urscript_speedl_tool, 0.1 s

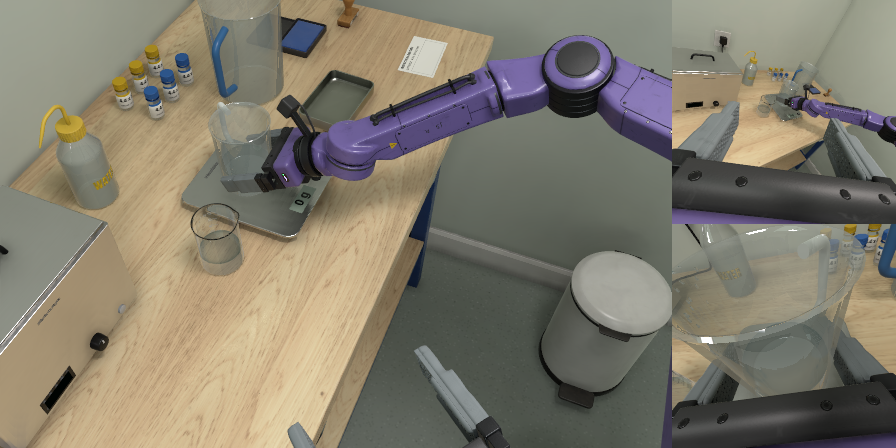R -153 785 775, -86 43 30, 32 -1 95, 92. L 24 443 194, -42 23 88, 86 -21 46, 94. Camera 851, 0 77 63, 100 0 0

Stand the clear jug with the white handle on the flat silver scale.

speedl(in_tool([-0.018, -0.003, 0.015, 0.00, 0.00, 0.00]), a=5) # right
rq_move(31) # right
speedl(in_tool([0.000, 0.000, 0.000, 0.00, 0.00, 0.00]), a=5) # left
rq_move(0) # left
